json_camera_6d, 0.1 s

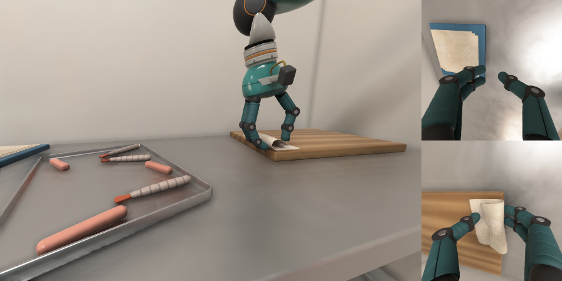R 130 -5 348, 24 94 25, -95 28 -16, 40, tips 0 -29 145, 12 28 147, -12 28 147. L -430 -21 188, -8 90 43, 29 43 -86, 21, tips 0 20 145, 12 -18 147, -12 -18 147. Base. Head -18 12. Camera 957, 0 -98 -21
{"right": {"position": [0.130, -0.005, 0.348], "rotation": [0.219, 0.201, -0.955, -0.947, 0.280, -0.159], "gripper": 0.040, "thumb": [0.000, -0.029, 0.145], "index": [0.012, 0.028, 0.147], "middle": [-0.012, 0.028, 0.147]}, "left": {"position": [-0.430, -0.021, 0.188], "rotation": [0.954, -0.058, 0.293, 0.289, 0.428, -0.856], "gripper": 0.021, "thumb": [0.000, 0.020, 0.145], "index": [0.012, -0.018, 0.147], "middle": [-0.012, -0.018, 0.147]}, "base": [0.000, 0.000, 0.000], "head": [-0.313, 0.209]}

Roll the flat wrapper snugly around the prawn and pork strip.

{"right": {"position": [0.130, -0.005, 0.348], "rotation": [0.219, 0.201, -0.955, -0.947, 0.280, -0.159], "gripper": 0.040, "thumb": [0.000, -0.029, 0.145], "index": [0.012, 0.028, 0.147], "middle": [-0.012, 0.028, 0.147]}, "left": {"position": [-0.430, -0.021, 0.188], "rotation": [0.954, -0.058, 0.293, 0.289, 0.428, -0.856], "gripper": 0.021, "thumb": [0.000, 0.020, 0.145], "index": [0.012, -0.018, 0.146], "middle": [-0.012, -0.018, 0.147]}, "base": [0.000, 0.000, 0.000], "head": [-0.312, 0.209]}
